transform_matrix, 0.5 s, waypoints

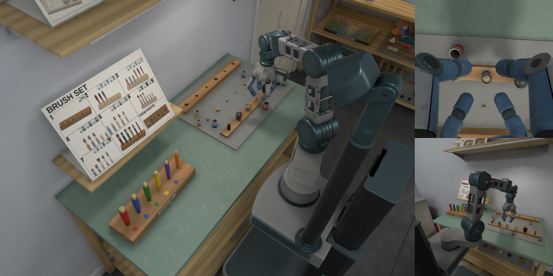R 417 -309 157, 0 0 -100, 67 74 0, 50, tips 0 -35 158, 34 0 158, 0 35 158, -35 0 157. Base. Camera -86 751 1184, 39 -52 -76, -80 -60 0
matrix: -0.744 0.668 0.005 0.417 0.668 0.744 0.002 -0.309 -0.002 0.005 -1.000 0.157; gripper: 0.050; thumb: 0.000 -0.035 0.158; index: 0.034 0.000 0.158; middle: 0.000 0.035 0.158; ring: -0.035 0.000 0.157
base: 0.000 0.000 0.000

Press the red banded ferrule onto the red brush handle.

matrix: -0.687 0.727 0.002 0.413 0.727 0.687 -0.004 -0.370 -0.004 -0.002 -1.000 0.123; gripper: 0.051; ring: -0.035 0.000 0.158
